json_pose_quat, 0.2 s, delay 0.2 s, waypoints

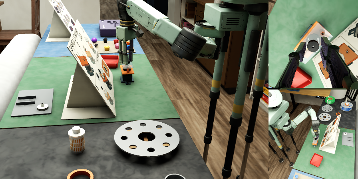R 592 4 107, 0 0 -100, 75 66 0, 34. Base. Camera 706 1303 549, -10 -90 -41, -99 11 1
{"arm": {"position": [0.592, 0.004, 0.107], "rotation": [0.000, 0.411, 0.912, -0.001], "gripper": 0.034}, "base": [0.000, 0.000, 0.000]}

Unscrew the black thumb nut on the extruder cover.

{"arm": {"rotation": [0.000, 0.243, 0.970, -0.001], "gripper": 0.019}}
